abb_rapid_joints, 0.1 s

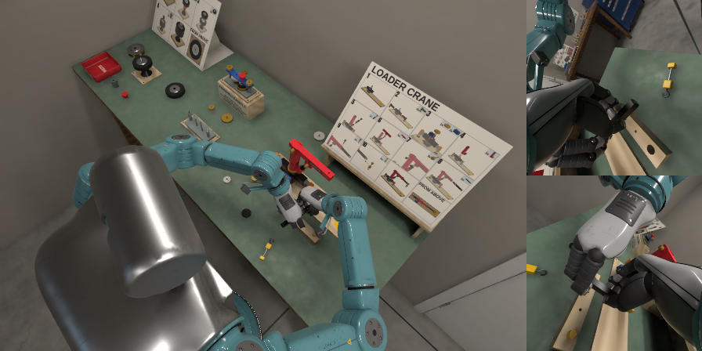R joints 60 26 -58 90 80 -66 -32, 487 -32 103, 0 9 -100, 16 98 9, 8, tips 15 34 124, 24 58 126, 7 57 125. L joints 58 21 -64 102 64 -70 -39, 436 -22 99, 29 0 -96, 20 98 5, 15, tips 16 -33 123, 24 -63 125, 7 -63 125. Torso joints 349. Base. Camera 78 -275 1043, 35 39 -85, 74 -68 0
T_ROB_R: MoveAbsJ [59.7,26.4,-58.1,89.6,79.5,-65.7,-32.3], vmax, fine, tool0;
T_ROB_R: g_MoveTo 8.4;
T_ROB_R: Set_thumb [15.3,34.0,124.4];
T_ROB_R: Set_index [24.0,57.6,125.5];
T_ROB_R: Set_middle [7.0,57.3,124.9];
T_ROB_L: MoveAbsJ [58.2,20.6,-63.7,102.4,63.9,-69.7,-38.8], vmax, fine, tool0;
T_ROB_L: g_MoveTo 14.5;
T_ROB_L: Set_thumb [15.9,-33.4,123.4];
T_ROB_L: Set_index [24.4,-63.3,124.7];
T_ROB_L: Set_middle [7.1,-62.7,124.6];
Set_torso [349.2];
Set_base [0.0,0.0,0.0];

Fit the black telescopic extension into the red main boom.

T_ROB_R: g_MoveTo 0.0;
T_ROB_R: Set_thumb [16.2,45.9,120.7];
T_ROB_R: Set_index [22.1,51.7,123.5];
T_ROB_R: Set_middle [6.4,51.5,122.2];
T_ROB_L: g_MoveTo 28.9;
T_ROB_L: Set_thumb [16.0,-25.5,123.4];
T_ROB_L: Set_index [24.4,-69.9,124.8];
T_ROB_L: Set_middle [7.1,-69.0,124.6];
Set_base [0.0,0.2,0.0];
